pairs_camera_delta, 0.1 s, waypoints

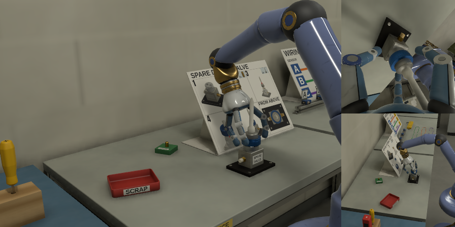R 231 74 1080, 31 95 -9, 57 -26 -78, 83, tips 0 -49 147, 43 25 147, -43 25 147. Camera 443, -4 -97 -25

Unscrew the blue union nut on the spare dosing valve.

position x=+2 y=+1 z=+1 rotation rx=+0.2 ry=+9.1 rz=+2.3 grip=-1 thumb thumb_x=+0 thumb_y=+0 thumb_z=+0 index index_x=+1 index_y=+0 index_z=+0 middle middle_x=+0 middle_y=+1 middle_z=+0
